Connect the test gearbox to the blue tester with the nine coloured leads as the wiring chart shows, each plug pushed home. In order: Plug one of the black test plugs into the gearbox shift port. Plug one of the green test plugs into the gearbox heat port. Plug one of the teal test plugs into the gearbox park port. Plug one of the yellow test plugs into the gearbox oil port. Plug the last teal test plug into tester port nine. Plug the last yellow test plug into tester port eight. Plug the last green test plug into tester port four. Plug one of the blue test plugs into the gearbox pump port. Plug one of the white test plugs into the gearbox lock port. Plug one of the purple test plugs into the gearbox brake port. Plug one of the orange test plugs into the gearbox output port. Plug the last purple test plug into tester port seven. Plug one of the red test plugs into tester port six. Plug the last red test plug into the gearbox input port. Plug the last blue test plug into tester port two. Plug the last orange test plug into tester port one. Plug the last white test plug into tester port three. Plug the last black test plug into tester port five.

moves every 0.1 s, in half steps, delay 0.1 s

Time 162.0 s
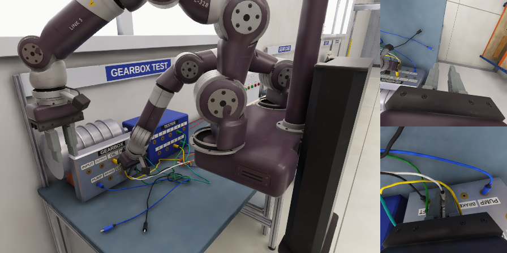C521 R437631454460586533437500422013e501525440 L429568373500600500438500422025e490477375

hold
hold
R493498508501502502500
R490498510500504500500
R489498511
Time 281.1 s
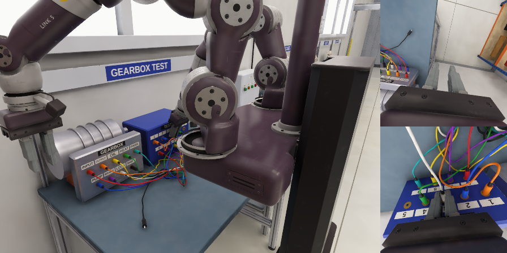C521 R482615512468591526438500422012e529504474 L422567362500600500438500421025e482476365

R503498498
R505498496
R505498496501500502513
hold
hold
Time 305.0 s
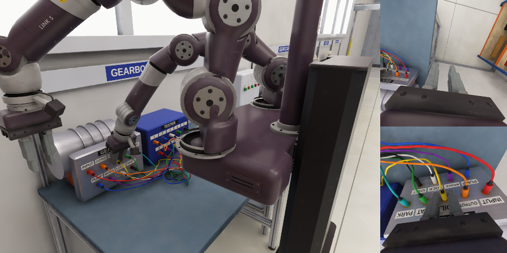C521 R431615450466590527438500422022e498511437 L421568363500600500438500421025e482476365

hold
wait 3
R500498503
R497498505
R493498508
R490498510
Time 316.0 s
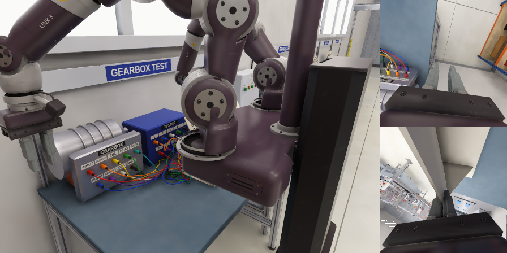C521 R532583514569570519433552553007e520483480 L421568363500600500438500421025e482476365

R458502531
R467504523
R481504512
R492504503
hold
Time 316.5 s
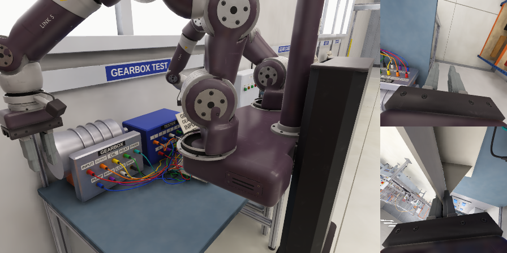C521 R525583519568570519432552552007e517487482 L422568363500600500438500422025e482476365

hold
hold
hold
hold
hold
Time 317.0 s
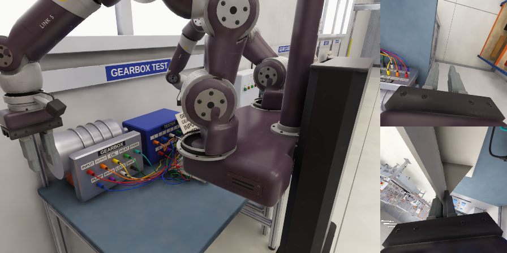C521 R525583519568571519432551553007e517487482 L422568363500600500438500421025e482476365

hold
hold
R500504497500500500538
hold
hold
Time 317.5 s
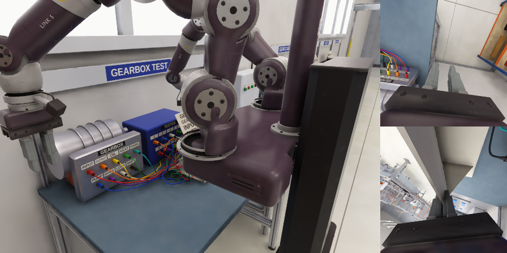C521 R524584519568571519432551552037e517488482 L421568363500600500438500421025e482476365

R503498498
R493486495
R471464489
R451448480500498503500
R440444469499494508500
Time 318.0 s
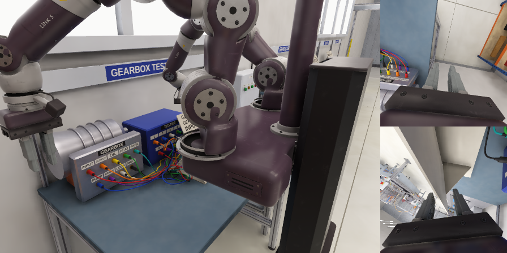C521 R519578517567571520431551552045e516485478 L422568363500600500438500421025e482476365

R440454456500490516500
R445468446500484523500
R450478440499482528500
R452482439498480530500
R452484439496478531500
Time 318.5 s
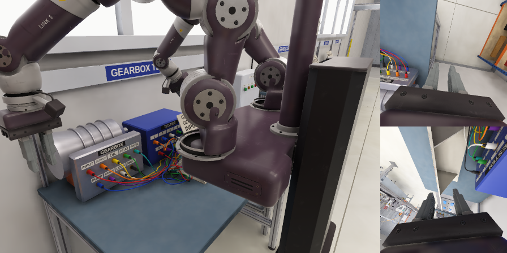C521 R503569504548583528416535541045e520474465 L421568363500600500438500421025e482476365

R450484440496478531500
R449482438496480531500
R449482438498480530500
R449482438498478530500
R452482439496478531500
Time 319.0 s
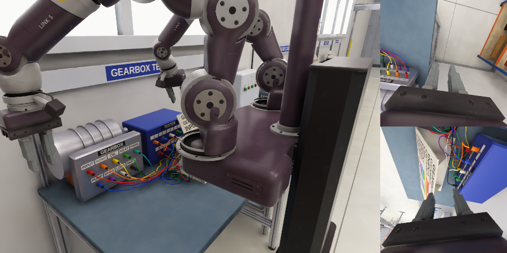C521 R489565488519592534403512523045e527465453 L421568363500600500438500421025e482476365

R462484451497484525500
R481492472498492514500
R495498491
hold
R501500502498500501500
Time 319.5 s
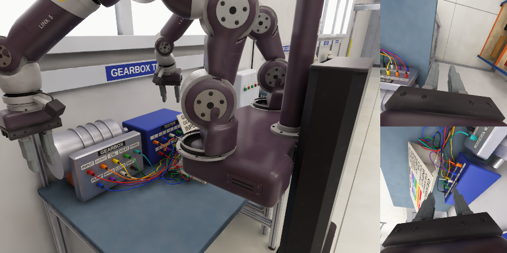C521 R484563481506594534401501515045e530462449 L421568363500600500438500421025e482476365

R503498500
hold
hold
hold
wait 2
R505500503
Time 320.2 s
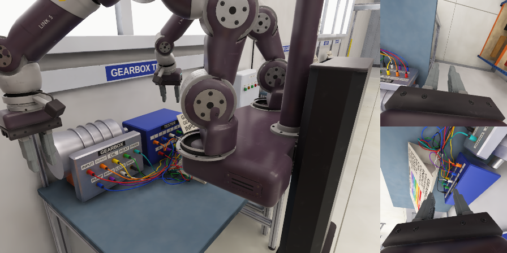C521 R484563481506594534401500515045e530462449 L421568363500600500438500421025e482476365

hold
hold
hold
hold
hold
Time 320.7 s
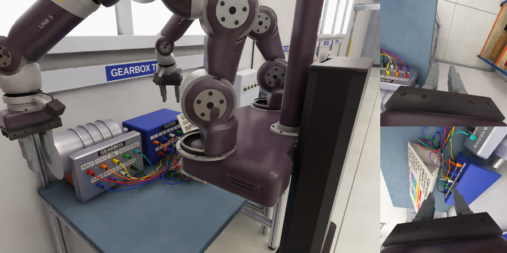C521 R484563481506594534401500515045e530462449 L421568363500600500438500421025e482476365

hold
hold
hold
hold
hold
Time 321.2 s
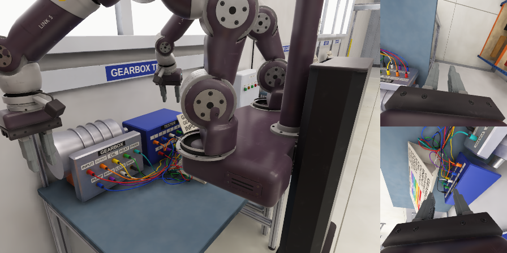C521 R484563481506594534401500515045e530462449 L421568363500600500438500421025e482476365

done
